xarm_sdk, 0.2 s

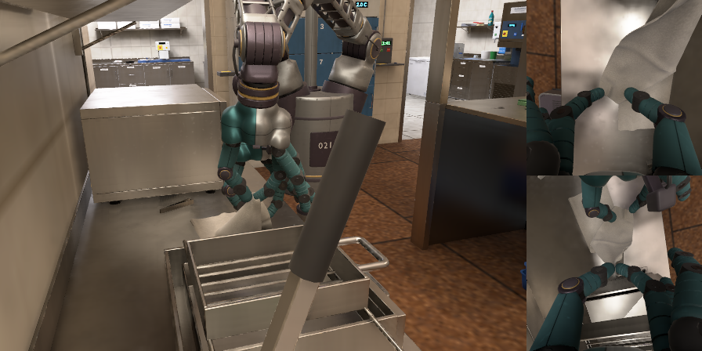R 750 -466 172, -28 0 -96, 23 97 -7, 0, tips 0 -13 233, 37 125 232, 0 14 236, -37 125 232. L 597 -411 57, 22 -2 -97, 13 -99 5, 43, tips 0 37 232, 37 -163 207, 0 -34 235, -37 -162 209. Camera 1651 -696 525, -91 26 -32, 28 96 -1
right.set_servo_cartesian([749.5, -465.8, 172.0, -175.9, -15.5, 165.6])
right.set_gripper_position(0)
right.move_thumb(0.0, -13.0, 232.8)
right.move_index(36.8, 124.7, 232.3)
right.move_middle(0.0, 13.9, 236.0)
right.move_ring(-36.8, 124.7, 232.3)
left.set_servo_cartesian([596.8, -410.8, 56.6, 176.9, -12.7, 8.0])
left.set_gripper_position(183)
left.move_thumb(0.0, 37.2, 231.8)
left.move_index(36.8, -162.8, 207.4)
left.move_middle(0.0, -34.4, 235.0)
left.move_ring(-36.8, -162.3, 208.5)

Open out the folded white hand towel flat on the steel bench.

right.set_servo_cartesian([749.4, -465.8, 172.1, -175.9, -15.5, 165.6])
right.move_thumb(0.0, 7.9, 222.4)
right.move_index(36.9, 124.4, 232.4)
right.move_middle(0.0, -18.3, 220.0)
right.move_ring(-36.9, 124.4, 232.4)
left.set_servo_cartesian([596.9, -411.5, 47.8, 176.4, -12.2, 10.0])
left.set_gripper_position(184)
left.move_thumb(0.0, 36.8, 231.7)
left.move_index(36.9, -164.0, 206.2)
left.move_middle(0.0, -34.5, 235.2)
left.move_ring(-36.9, -164.6, 206.8)
